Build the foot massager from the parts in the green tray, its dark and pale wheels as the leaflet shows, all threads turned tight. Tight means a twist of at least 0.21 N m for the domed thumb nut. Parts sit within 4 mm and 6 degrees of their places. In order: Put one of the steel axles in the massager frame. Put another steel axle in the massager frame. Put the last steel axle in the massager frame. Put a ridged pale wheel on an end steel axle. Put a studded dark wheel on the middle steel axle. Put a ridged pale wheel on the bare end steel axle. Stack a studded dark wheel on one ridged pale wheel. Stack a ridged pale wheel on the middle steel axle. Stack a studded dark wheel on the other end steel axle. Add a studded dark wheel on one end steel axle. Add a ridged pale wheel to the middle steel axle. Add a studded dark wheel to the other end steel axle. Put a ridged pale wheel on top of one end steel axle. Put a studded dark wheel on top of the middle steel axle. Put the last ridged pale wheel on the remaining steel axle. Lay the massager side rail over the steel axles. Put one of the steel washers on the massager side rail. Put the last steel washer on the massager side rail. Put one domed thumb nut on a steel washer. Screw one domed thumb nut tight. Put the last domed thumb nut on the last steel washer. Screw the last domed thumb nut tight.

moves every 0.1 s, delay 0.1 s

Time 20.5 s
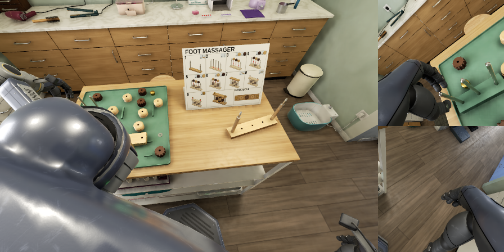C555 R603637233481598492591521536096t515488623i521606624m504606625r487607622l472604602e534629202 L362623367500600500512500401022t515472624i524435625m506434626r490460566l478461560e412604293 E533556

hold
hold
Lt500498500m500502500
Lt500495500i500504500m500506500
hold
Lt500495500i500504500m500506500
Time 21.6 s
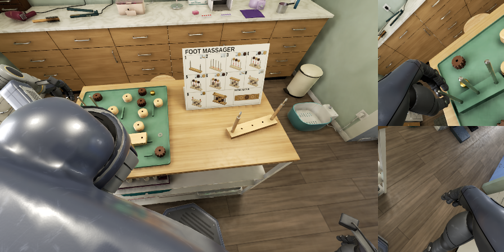C555 R603637233481598492591521536096t515488623i521606624m504606625r487607622l472604602e534629202 L362625368500600500512500401004t515464624i524442625m506446625r490460566l478461560e412604293 E533556

Lt500495500i500505500
Lt500498499i500501499
Lt500497498i499501499r500500499l500500499
Lt500495498i499502499m500503499r500500498l500500498
Li499504499r500500497l501500497
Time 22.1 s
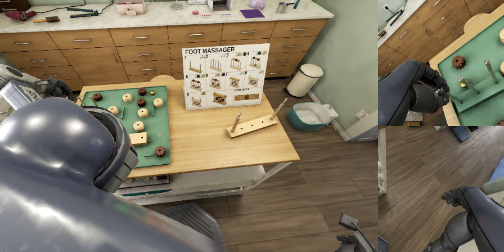C555 R603637233481598492591521536096t515488623i521606624m504606625r487607622l472604602e534629202 L361625368500600500512500401000t515461625i524444625m506449625r490460566l478461559e412604293 E533556

L501499498
hold
Lr500499499l500499499
hold
L500494499
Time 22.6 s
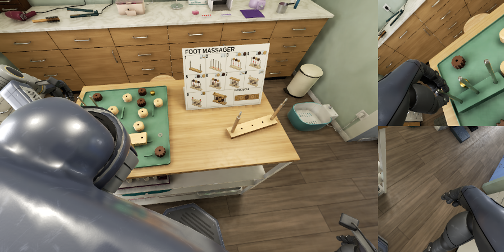C555 R603637233481598492591521536096t515488623i521606624m504606625r487607622l472604602e534629202 L362625367500600500512500401000t515461624i524445625m507450625r490460562l479460556e413604293 E533556

L500488499
L502481498
L504476497
L512476492
L524478485500501500500
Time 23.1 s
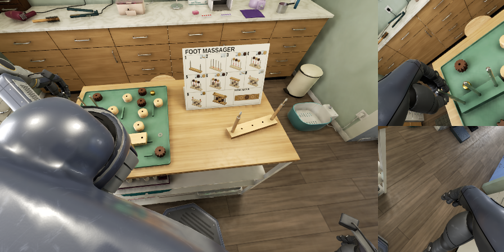C555 R603637233481598492591521536096t515488623i521606624m504606625r487607622l472604602e534629202 L363616367500600500512500401000t515461624i524445625m507450625r490459562l479460556e411602294 E533556

L537483484500502500500
L546487487500502500500
L551491493499503500500e515515494
L553494498499503499500
L553496501500503499500
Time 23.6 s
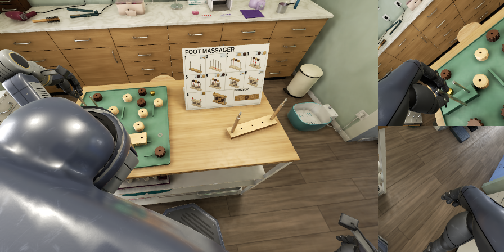C555 R603638233481598492591521536096t515488623i521606624m504606625r487607622l472604602e534629202 L386609361499600500508500400000t515461624i524445625m507451625r490459562l479460556e417610291 E533556

L553497503
L553496503499502499500
L553496503499503499500
L553497503500503500500
L553497502500503500500t501495499m500501500r500500499
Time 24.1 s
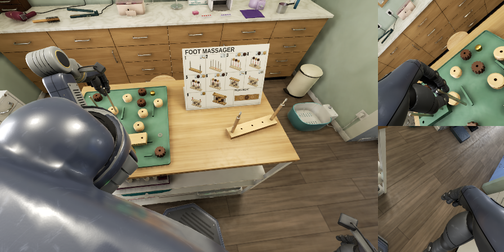C555 R603638234481598492591521536096t515488623i521606624m504606625r487607622l472604602e534628202 L415608363500600500503500400000t515461624i524445625m507451625r490459562l479460556e427616292 E533556

L552497502500503499500e511504505
L552497501500502499500
L552497500500502500500
L553497500500503500500
L552498499500503499500
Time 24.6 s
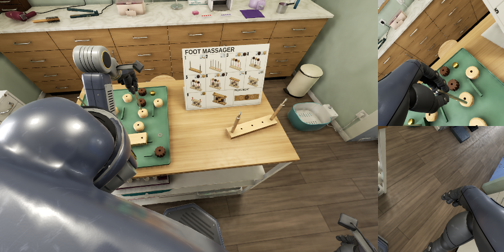C555 R603638233481598492591521536096t515488623i521606624m504606625r487607622l472604602e534628202 L444607365499600500499500400000t515460625i524445625m507450626r490459561l479460556e434618296 E533556

L552498498500502499500
L552499498500502500500
L552499498500503500500e512496515
L552499497500503500500e512495516
L552499497500503500500
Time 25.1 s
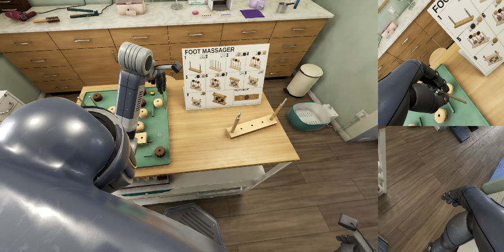C555 R603638233481598492591521536096t515488623i521606624m504606625r487607622l472604602e533628202 L474606365500600500494500400000t515460625i524445625m507450626r490459561l479460556e442618303 E533556

L552499497
L552500497501502499500
L552500497501503499500
L552500496500503500500
L552500496500502500500e525488517
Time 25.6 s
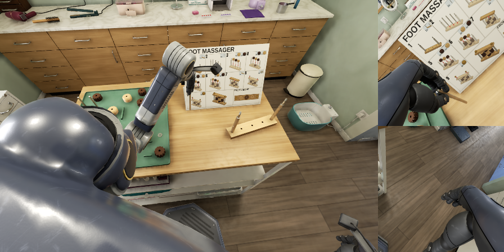C555 R602638233481598492591521536096t515488623i521606624m504606625r487607622l472604602e533628202 L503606364500600500489500401000t515460625i524445625m507450626r490459561l479460556e453614313 E533556

L551500496500502499500e526487516
L551500496500503499500e528488513
L552501496501503500500e531487511
L552501497501502500500e532486509
L551501497500502499500e532485507
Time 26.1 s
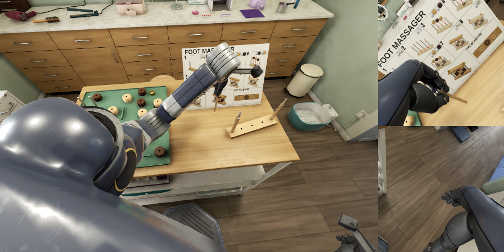C555 R602638233481598492591521536096t515488623i521606624m504606625r487607622l472604602e533628202 L532607362499600500484500401000t515460625i524445625m507450626r490459561l479460556e469607321 E533556

L551501496500503499500
L551502496500503499500
L551503496501502499500
L551504496501502499500
L551506496500503500500
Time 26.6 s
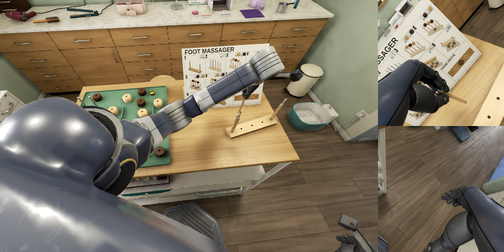C555 R602638233481598492591521536096t515488623i521606624m504606625r487607622l472604602e533628202 L562609361500600500480500402000t515460625i524445625m507450625r490459561l479460556e487598323 E533556

L550508497500503500500
L547511497501503499500
L542514497
L531512498500501499500
L519508499500501499500
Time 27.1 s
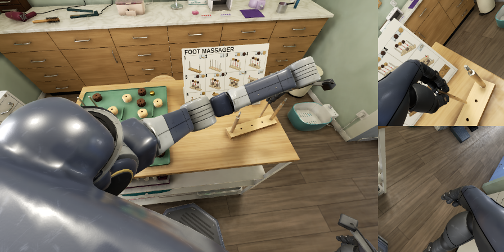C555 R602638233481598492591521536096t515488623i521606624m504606625r487607622l472604602e533628202 L588615359499600500476500403000t515460625i524445625m507450626r490459561l479460556e506588318 E533556

L508503500
hold
L498499500
hold
hold
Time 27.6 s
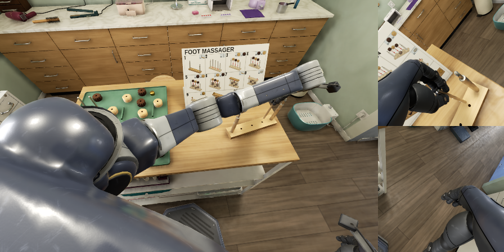C555 R602638233481598492591521536096t515488623i521606624m504606625r487607622l472604602e533628202 L592617359500600500475500403000t515460625i524445625m507450626r490459561l479460556e510586316 E533556

hold
hold
L497500501
hold
L498499500
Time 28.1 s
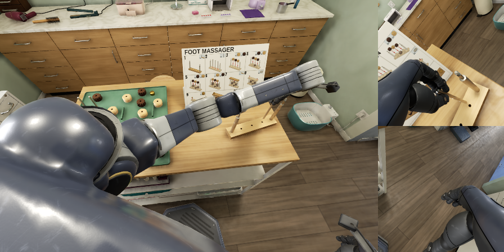C555 R602638233481598492591521536096t515488623i521606624m504606625r487607622l472604602e533628202 L591617360500600500475500403000t515460625i524445625m507450626r490459561l479460556e510586316 E533556

hold
hold
L499501495
L500503492
L499505493e499502500
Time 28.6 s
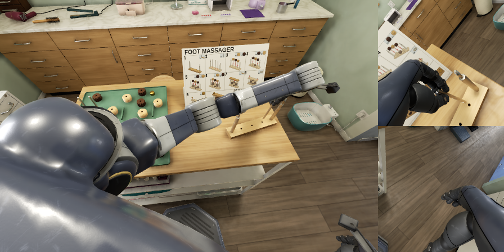C555 R602638233481598492591521536096t515488623i521606624m504606625r487607622l472604602e533628202 L591618358500600500475500403000t515460625i524445625m507450626r490459561l479460556e510587316 E533556

L499506495e498501501
L498506498
L498505501
L497505502
L497505501
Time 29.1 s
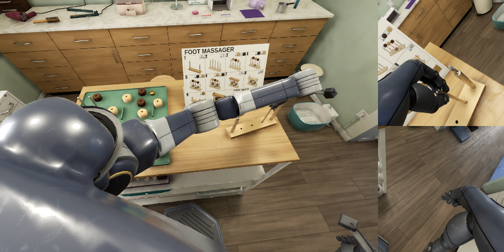C555 R602638233481598492591521536096t515488623i521606624m504606625r487607622l472604602e533628202 L591621357500600500475500403000t515460625i524445625m507450625r490459561l479460556e509588316 E533556

L499506500
L500506499
L500506498
L499505499
L499502499
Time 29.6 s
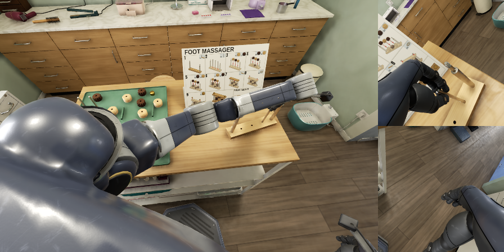C555 R602638233481598492591521536096t515488623i521606624m504606625r487607622l472604602e533628202 L591625357500600500475500403000t515460625i524445625m507450625r490459561l479460556e508589315 E533556

L499500500
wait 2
L499500499t501497499i500502499
Lt500499500i500501500
Lt500501500i500499500m500499500
Lt500502500i500498500m500497500
Lt500503500i500496500m500496500
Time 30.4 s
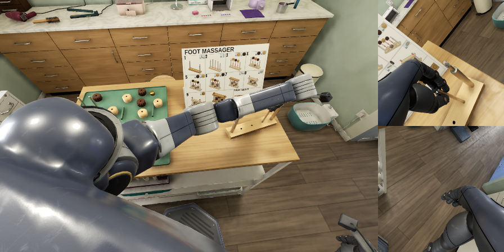C555 R602638233481598492591521536096t515488623i521606624m504606625r487607622l472604602e533628202 L591626357500600500475500403000t515461625i524444626m507450625r490459561l479460556e508590315 E533556

Lt500505500i500495500m500495500
Lt500511500i500489500m500485500r500500502l500500502
Lt500509500i500493500m500487500
Lt500506500i500496500r500500502
Lr500500502l500500501
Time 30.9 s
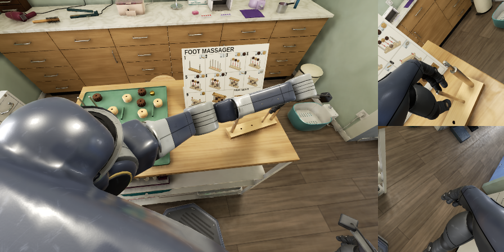C555 R602638233481598492591521536096t515488623i521606624m504606625r487607622l472604602e533628202 L591626357500600500475500403020t515471625i524434625m507437625r490459563l478460557e508590315 E533556

L499498500r500500502l500500501
L499492500r500500502
L497485499
L488477500l501501501
L476472502500499500500
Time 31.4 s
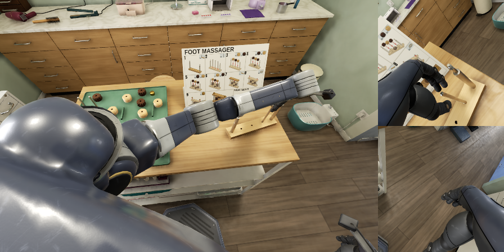C555 R602638233481598492591521536096t515488623i521606624m504606625r487607622l472604602e533628202 L590621357500600500475500403024t515473625i524434625m507434625r490460566l478460559e508589315 E533556

L463475503500498500500
L452482504500498500500
L447487504500497501500e466516512
L446491504499497501500
L446494504499498501500
